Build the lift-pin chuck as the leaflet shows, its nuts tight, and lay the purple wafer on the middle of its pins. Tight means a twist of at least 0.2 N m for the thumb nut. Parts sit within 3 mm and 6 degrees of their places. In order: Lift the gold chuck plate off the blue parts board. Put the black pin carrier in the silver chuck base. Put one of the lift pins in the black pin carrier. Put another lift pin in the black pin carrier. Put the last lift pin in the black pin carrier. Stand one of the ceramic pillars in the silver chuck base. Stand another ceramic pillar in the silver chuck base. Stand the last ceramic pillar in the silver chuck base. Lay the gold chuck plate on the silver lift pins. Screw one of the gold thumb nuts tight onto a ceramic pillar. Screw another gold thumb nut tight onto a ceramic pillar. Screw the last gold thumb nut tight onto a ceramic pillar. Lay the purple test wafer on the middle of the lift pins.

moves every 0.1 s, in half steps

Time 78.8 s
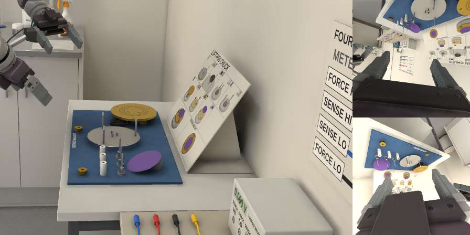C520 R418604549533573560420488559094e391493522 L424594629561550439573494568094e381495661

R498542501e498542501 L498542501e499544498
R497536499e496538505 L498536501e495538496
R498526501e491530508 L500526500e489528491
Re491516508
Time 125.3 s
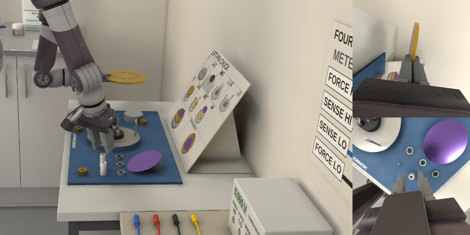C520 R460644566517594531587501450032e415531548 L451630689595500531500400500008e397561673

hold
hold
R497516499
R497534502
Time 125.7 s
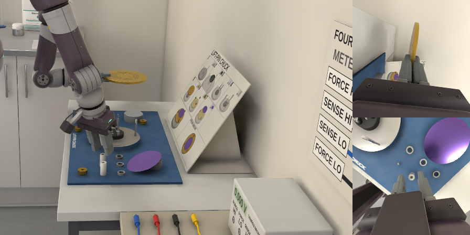C520 R459647566517594530587500450032e415532548 L451630689595500531500400500008e397561673

R497538502
R498532501
R497518499
hold
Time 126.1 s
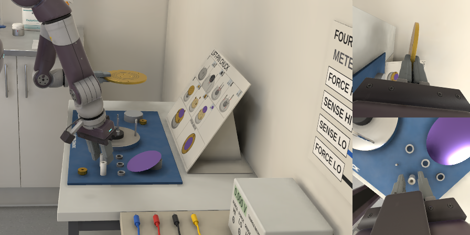C520 R459653567517594530587500450032e416538549 L451630689595500531500400500008e397561673

hold
hold
R499498498500500500479
hold
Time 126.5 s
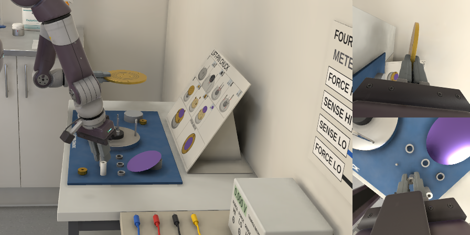C520 R459653567517594530587500450015e416538549 L451630689595500531500400500008e397561673

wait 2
R497496499500500500495
R499480498
R499464503
R506454520502498499500
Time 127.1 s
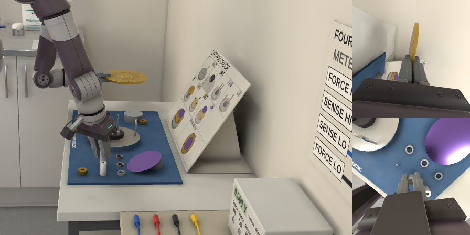C520 R459649567517594530587500450015e415535549 L451630689595500531500400500008e397561673

R516454540
R524462563500496500500
R530468579500494500500
R533472587
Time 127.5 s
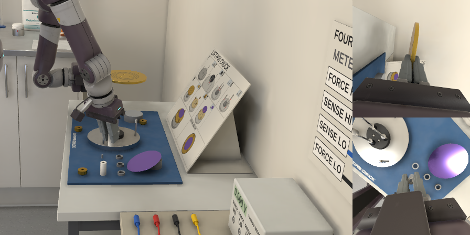C520 R464641579516594530588500453015e417529556 L451630689595500531500400500008e397561673

R536474587502496499500
R536474587502496499500
R533474587502496499500
R533474587503496501500
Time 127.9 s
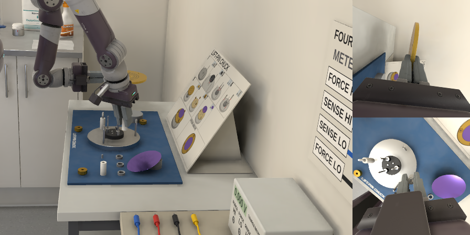C520 R472636598515594530589500455015e422528567 L451630689595500531500400500008e397561673

R534476584503494501500
R527486567502496499500
R517494546
R508498522
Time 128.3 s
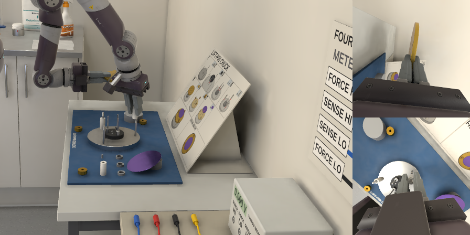C520 R478633613514594531590500457015e425530574 L451630689595500531500400500008e397561673

R501498504
hold
hold
hold
hold
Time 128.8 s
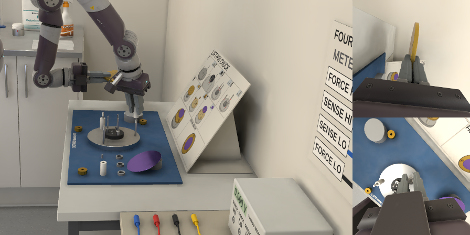C520 R478633613515594531590500457015e425530575 L451630689595500531500400500008e397561673

R501502497501498502500
R501506497
R501508497501500502500
R499512498
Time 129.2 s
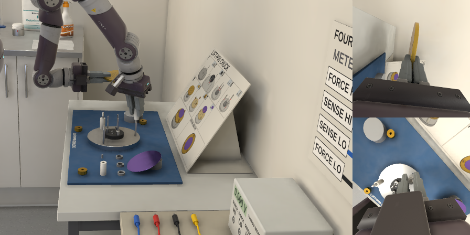C520 R479635613513594532591502458015e426532575 L451630689595500531500400500008e397561673

R499518498
R499530498
R499540498
R498542497
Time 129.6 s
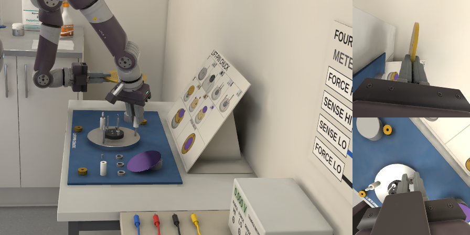C520 R478642613513594532591502458015e427537575 L451630689595500531500400500008e397561673

R498538497
R499530498
R499520498
R499514498
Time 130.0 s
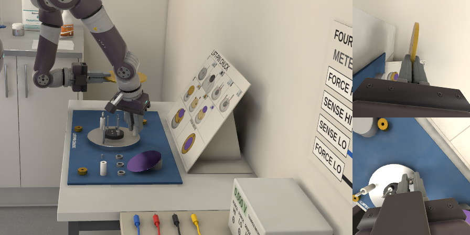C520 R478649613513594532591502458015e429542576 L451630689595500531500400500008e397561673

hold
R499502498
hold
hold
R499502498500500500513
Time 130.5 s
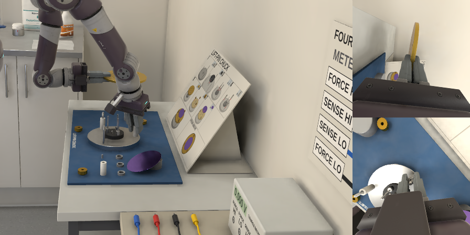C520 R478649613513594532591501458015e429543576 L451630689595500531500400500008e397561673

hold
hold
hold
R495482496
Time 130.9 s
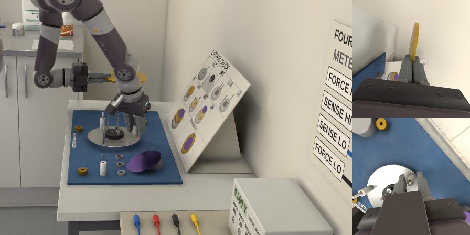C520 R479649614513594532591502458028e429543576 L451630689595500531500400500008e397561673

R495458496
R492444478500502500504
R484442448498506501500
R476458419498508501500
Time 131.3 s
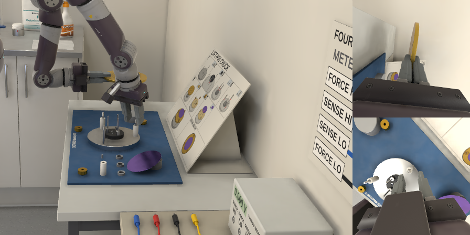C520 R477640609514594531590501456032e426534573 L451630689595500531500400500008e397561673

R471484398498510501500
R468504391498510501500
R467512389498510501500
R467514389497510499500
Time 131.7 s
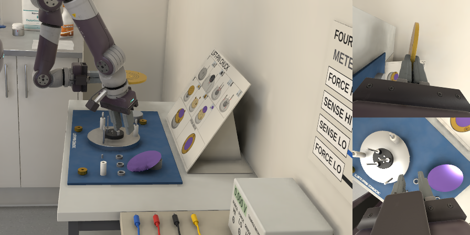C520 R470639585517594530586501449032e422529561 L451630689595500531500400500008e397561673

R466514387497512499500
R464512389497512502500
R464514389497512502500
R469516402497510499500
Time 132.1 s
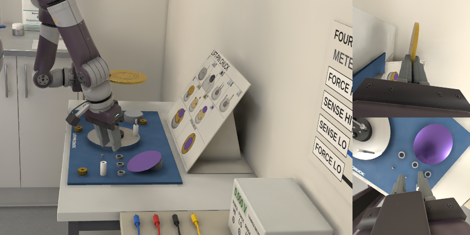C520 R464642562519594527581501442032e417529548 L451630689595500531500400500008e397561673

R477520424497508499500
R484518453
R492510478498502501500
hold
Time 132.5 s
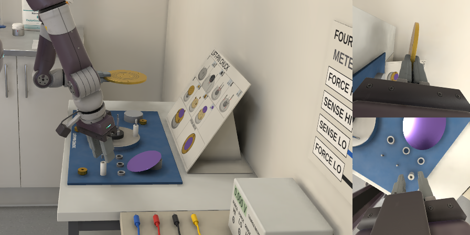C520 R462645554520594526580500440032e415531542 L451630689595500531500400500008e397561673

hold
hold
R494514502
R495532503
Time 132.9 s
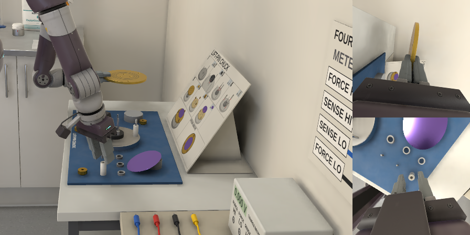C520 R461647554519595526580500440032e415532543 L451630689595500531500400500008e397561673

R497538502
R497530499
R499516498
hold
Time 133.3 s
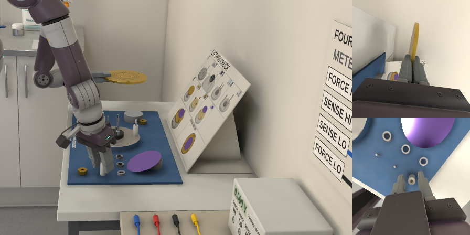C520 R461653554519595526580500440032e417538543 L451630689595500531500400500008e397561673

R497498499
hold
hold
R499498498500500500479
hold
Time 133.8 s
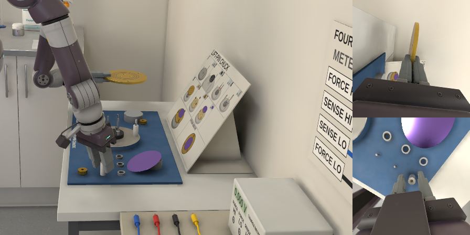C520 R461653554519595526580500440032e417538543 L451630689595500531500400500008e397561673

hold
hold
R497498499
hold
hold
